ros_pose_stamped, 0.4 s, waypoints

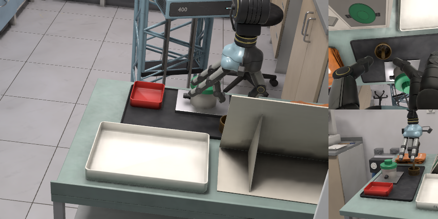R 800 -86 121, -1 0 -100, -46 -89 1, 52, tips 0 -39 176, 30 121 160, 0 36 178, -30 125 157. Camera 2030 -696 920, -80 26 -54, 26 96 8
pose: {position: {x: 0.8003, y: -0.0859, z: 0.1212}, orientation: {x: 0.971, y: -0.239, z: -0.004, w: 0.002}}
gripper: {position: 0.0518}
thumb: {thumb_x: 0.0000, thumb_y: -0.0389, thumb_z: 0.1757}
index: {index_x: 0.0303, index_y: 0.1209, index_z: 0.1604}
middle: {middle_x: 0.0000, middle_y: 0.0362, middle_z: 0.1777}
ring: {ring_x: -0.0303, ring_y: 0.1246, ring_z: 0.1571}

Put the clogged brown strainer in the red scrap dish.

pose: {position: {x: 0.8002, y: -0.0859, z: 0.1129}, orientation: {x: 0.971, y: -0.241, z: -0.003, w: 0.001}}
gripper: {position: 0.0436}
thumb: {thumb_x: 0.0000, thumb_y: -0.0339, thumb_z: 0.1757}
index: {index_x: 0.0303, index_y: 0.1247, index_z: 0.1567}
middle: {middle_x: 0.0000, middle_y: 0.0322, middle_z: 0.1778}
ring: {ring_x: -0.0303, ring_y: 0.1247, ring_z: 0.1569}
